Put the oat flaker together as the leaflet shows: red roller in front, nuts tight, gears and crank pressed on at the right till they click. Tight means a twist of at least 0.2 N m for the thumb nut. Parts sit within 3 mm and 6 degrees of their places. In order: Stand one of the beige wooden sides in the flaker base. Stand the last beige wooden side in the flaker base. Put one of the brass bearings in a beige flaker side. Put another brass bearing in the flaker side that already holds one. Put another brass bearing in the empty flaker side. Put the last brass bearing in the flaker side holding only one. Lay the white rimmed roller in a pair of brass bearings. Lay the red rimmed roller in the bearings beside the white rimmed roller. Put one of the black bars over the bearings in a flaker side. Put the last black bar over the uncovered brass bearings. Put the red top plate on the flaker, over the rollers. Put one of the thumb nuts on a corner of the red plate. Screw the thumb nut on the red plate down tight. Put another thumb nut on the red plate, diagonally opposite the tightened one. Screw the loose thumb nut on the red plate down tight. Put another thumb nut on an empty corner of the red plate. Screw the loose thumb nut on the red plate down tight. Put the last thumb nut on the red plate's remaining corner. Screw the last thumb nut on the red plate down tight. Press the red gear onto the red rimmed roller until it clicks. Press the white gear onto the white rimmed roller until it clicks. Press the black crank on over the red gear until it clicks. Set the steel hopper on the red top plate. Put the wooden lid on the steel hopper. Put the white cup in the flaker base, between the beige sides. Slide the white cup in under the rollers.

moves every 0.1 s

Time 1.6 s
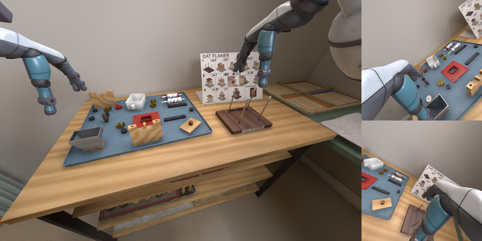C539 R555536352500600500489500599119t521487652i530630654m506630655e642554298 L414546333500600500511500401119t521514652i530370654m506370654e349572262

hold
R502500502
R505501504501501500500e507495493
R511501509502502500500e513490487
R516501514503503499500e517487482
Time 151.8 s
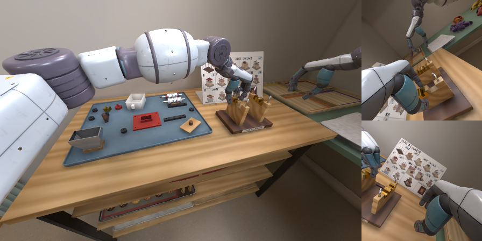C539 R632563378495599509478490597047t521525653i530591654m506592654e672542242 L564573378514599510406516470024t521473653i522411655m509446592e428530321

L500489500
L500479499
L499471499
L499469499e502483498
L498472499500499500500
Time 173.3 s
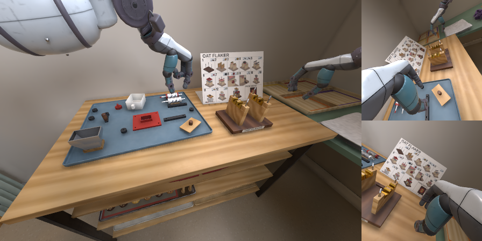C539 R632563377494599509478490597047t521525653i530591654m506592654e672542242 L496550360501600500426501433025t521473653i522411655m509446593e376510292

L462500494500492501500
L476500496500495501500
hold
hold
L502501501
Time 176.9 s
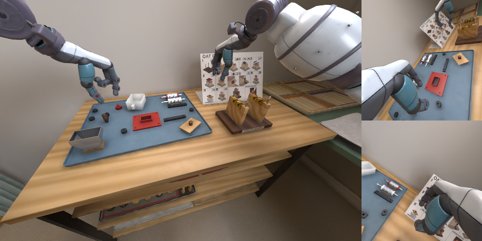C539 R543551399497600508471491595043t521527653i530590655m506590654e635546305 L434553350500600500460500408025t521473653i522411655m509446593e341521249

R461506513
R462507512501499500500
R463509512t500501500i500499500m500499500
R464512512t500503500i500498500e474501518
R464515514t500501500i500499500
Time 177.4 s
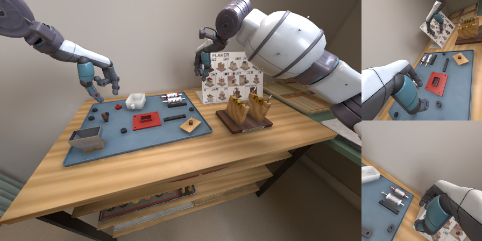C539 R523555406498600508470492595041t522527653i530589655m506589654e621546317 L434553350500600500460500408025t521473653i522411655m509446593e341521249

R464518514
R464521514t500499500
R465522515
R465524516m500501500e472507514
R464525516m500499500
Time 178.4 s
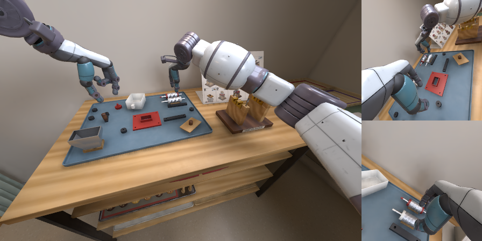C539 R490576419498600508470492595040t521527653i530588655m506588654e594554329 L434553350500600500460500408025t521473653i522411655m509446593e341521249

R495504502
hold
hold
hold
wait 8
L501500501
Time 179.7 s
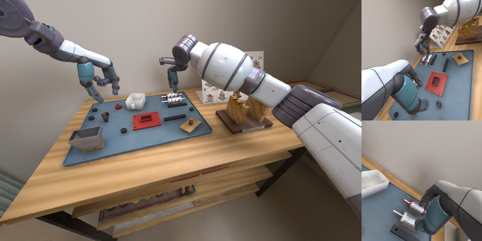C539 R489577420497600509470491595040t521527653i530588655m506588654e593555330 L434553350500600500460500408025t521473653i522411655m509446593e341521249

hold
hold
hold
Re502491500
Re505480499
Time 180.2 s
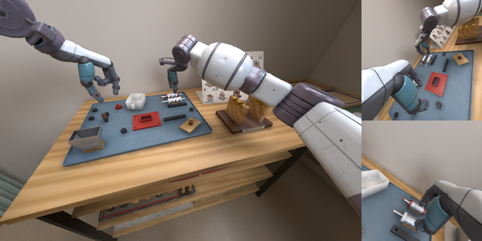C539 R489577420497600509470491595040t521527653i530588655m506588654e593554330 L434553350500600500460500408025t521473653i522411655m509446593e341521249

Re507474499
Re507473499
Re506474499
Re505475498
hold
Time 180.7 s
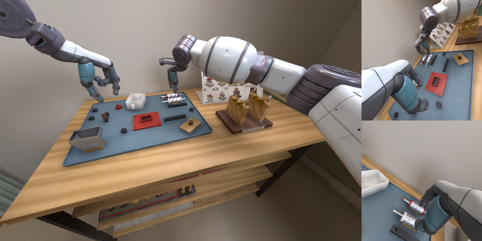C539 R489577420498600509470491595040t521527653i530588655m506588654e596541329 L434553350500600500460500408025t521473653i522411655m509446593e341521249

hold
hold
hold
hold
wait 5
R500501500
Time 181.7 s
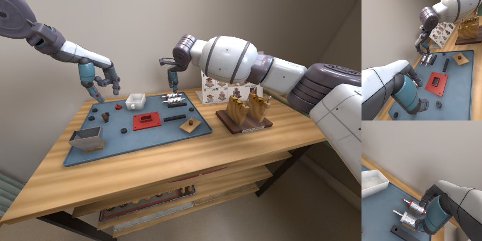C539 R489577420497600509470491595040t521527653i530588655m506588654e596540329 L434553351500600500460500408025t521473653i522411655m509446593e341521249

R500503500
R500505500
R500505501
R500505501
R500506500
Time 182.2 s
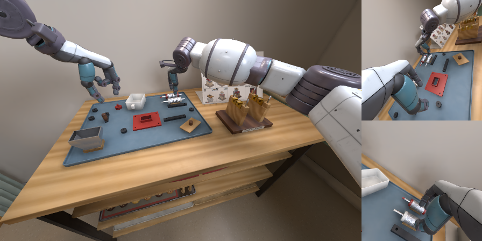C539 R489580420497600509470491595040t521527653i530588655m506588654e596541329 L434553351500600500460500408025t521473653i522411655m509446593e341521249

R500507500
R500506500
R500506501
R500506501
R501506501
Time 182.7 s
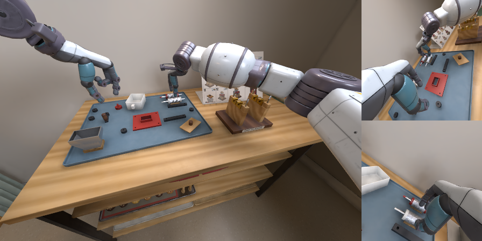C539 R489583420497600509470491595040t521527653i530588655m506588654e596543329 L434553351500600500460500408025t521473653i522411655m509446593e341521249

R501506500e501499500
R501506500
R500505500
R500505500499500500500
R500506500
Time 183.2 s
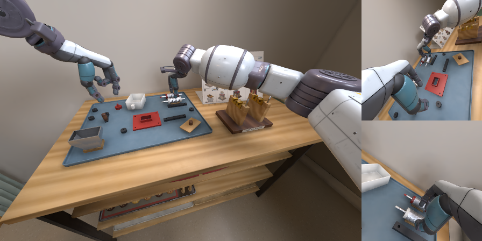C539 R489586420497600508470492595040t521527653i530588655m506588654e596543329 L434553350500600500460500408025t521473653i522411655m509446593e341521249

R500506500
R500505500
R500505501
R500505501
R500506500
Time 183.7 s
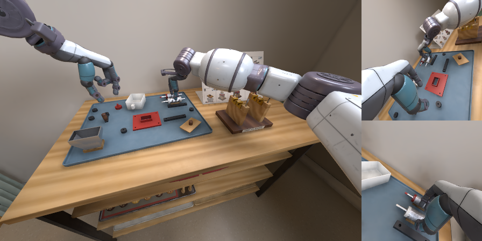C539 R489589421497600508470492595040t521527653i530588655m506588654e596545329 L434553350500600500460500408025t521473653i522411655m509446593e341521249

R500506500
R500507500
R500506500
R500506500
R500506501
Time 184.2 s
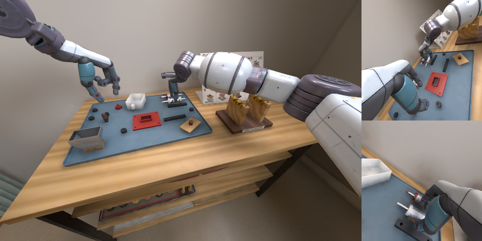C539 R489592421497600508470492595040t521527653i530588655m506588654e596547329 L434553350500600500460500408025t521473653i522411655m509446593e341521249

R500506501
R500506500
R500506500
R500505500
R499503501
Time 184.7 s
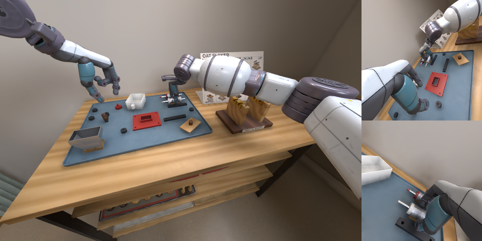C539 R489595421497600508470492595040t521527653i530588655m506588654e596548329 L434553350500600500460500408025t521473653i522411655m509446593e341521249

hold
hold
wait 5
R500501499
R501502498t500501500i500498500m500499500
Rt500504500i500495500m500496500
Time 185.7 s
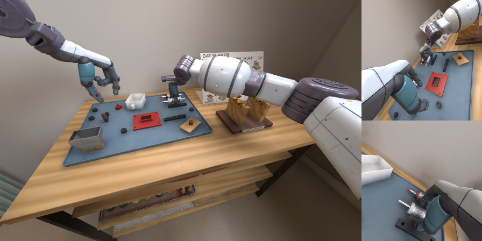C539 R489596421497600508470492595039t521528653i530587655m506588654e596549329 L434553350500600500460500408025t521473653i522411655m509446593e341521249

hold
Rt500504500i500495500m500496500
Rt500503500i500499500m500501500
R500500500t500503500i500501500m500501500
Rt500504499i500495499m500498500
Rt501516496i500486496m500493498
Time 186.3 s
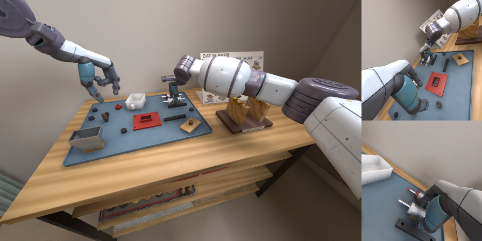C539 R489595421497600508470492595031t522533653i530584655m506585654e596549329 L434553350500600500460500408025t521473653i522411655m509446593e341521249

Rt503528491i500478494m500489497
Rt503532489i500477492m500489496
Rt503532489i499477492m501489496
Rt503532489i499477492
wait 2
R500498500
R500496500e500495500
R500492500
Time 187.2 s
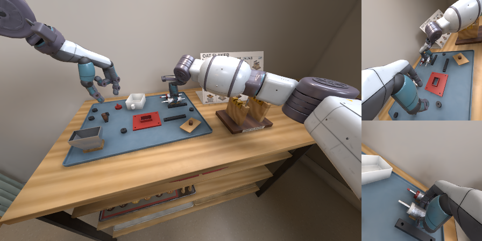C539 R489595421497600508470492595026t522535653i530581654m506582654e596548329 L434553350500600500460500408025t521473653i522411655m509446593e341521249

R500488499
R500485499t503531489i499478493m500490497
R500488500t502514495i500490497m500496500
R499486500i500491498m500497501
R500501500t499484506i501509504m499507504
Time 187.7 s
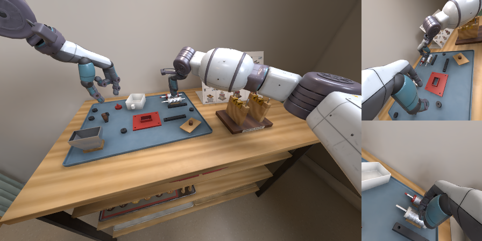C539 R489588420497600508470492595000t522554648i530568651m507571651e596545329 L434554350500600500460500408025t521473653i522411655m509446593e341521249

Rt499488506i500506504m499503504
Rt499493505i500503503m499500503
Rt500502502i500496501
Rt500505500i500493499m500494499
Rt500506500i500493500m500494500
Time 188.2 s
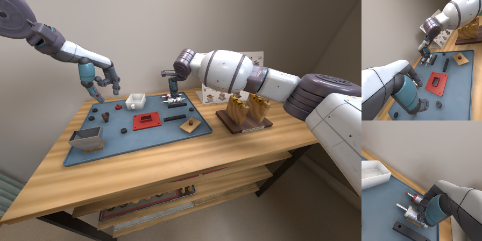C539 R489590421497600508470492595002t521547653i530569655m506570655e596546329 L434553351500600500460500408025t521473653i522411655m509446593e341521249

Rt500505500i500494500m500494500
Rt500503500i500497500m500498500
Rt502515494i499488495m501494497
Rt502518494i499488495m501494497
Rt504532485i499478490m501489495
